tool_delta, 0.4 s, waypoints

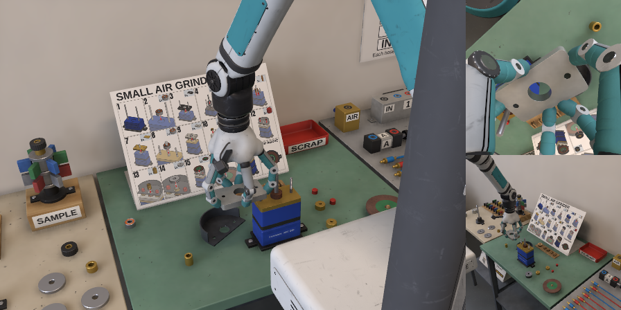R -19 601 831, 1 100 -1, -36 1 93, 48, tips 0 -38 146, 51 -16 146, 10 27 144, -10 27 144, -54 -17 146. Base. Camera 775, -3 53 85, 100 5 0

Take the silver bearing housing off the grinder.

R539484590499501500485t500534481i453516479m506462483r493462483l547516480 B500500500
